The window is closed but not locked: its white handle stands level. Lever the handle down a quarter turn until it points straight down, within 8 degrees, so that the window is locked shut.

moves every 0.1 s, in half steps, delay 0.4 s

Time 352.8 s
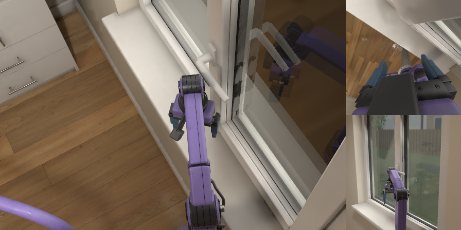C564 R493788381500600500596500472094e497749316

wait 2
Re491502501
hold
Re482504501
Re478504501
Re478504501
Re478504501
Re478504501
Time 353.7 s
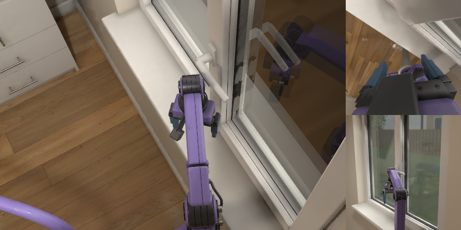C564 R493788381500600500596500472094e495749316

Re479504503
Re476504502
Re473504505
Re473502505
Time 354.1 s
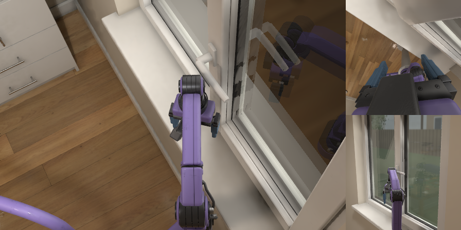C564 R493788381500600500596500472094e490750317

Re473502505
Re471502506
Re472502507
Re472502507
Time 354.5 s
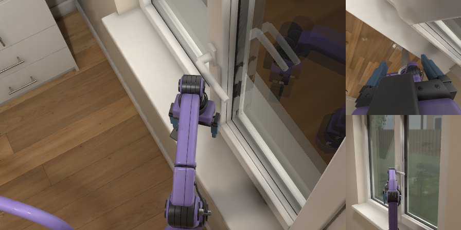C564 R493788381500600500596500472094e484751317

Re470502508
Re468502509
Re471500510
Re471500510
